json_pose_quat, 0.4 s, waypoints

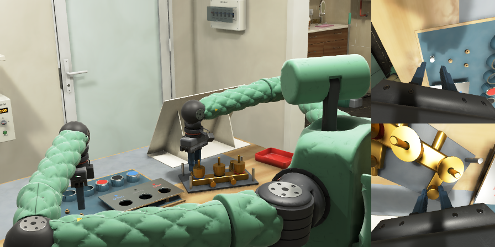R 620 -212 52, 0 0 -100, 3 100 0, 27. L 709 271 87, 0 0 -100, 74 -68 0, 35. Camera -335 1214 737, 55 -79 -29, -83 -56 -3
{"right": {"position": [0.620, -0.212, 0.052], "rotation": [0.000, 0.017, 1.000, 0.001], "gripper": 0.027}, "left": {"position": [0.709, 0.271, 0.087], "rotation": [0.001, 0.915, 0.402, -0.001], "gripper": 0.035}}

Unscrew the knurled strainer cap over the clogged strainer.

{"right": {"position": [0.620, -0.212, 0.051], "rotation": [-0.001, -0.290, 0.957, 0.001], "gripper": 0.000}, "left": {"position": [0.709, 0.271, 0.088]}}
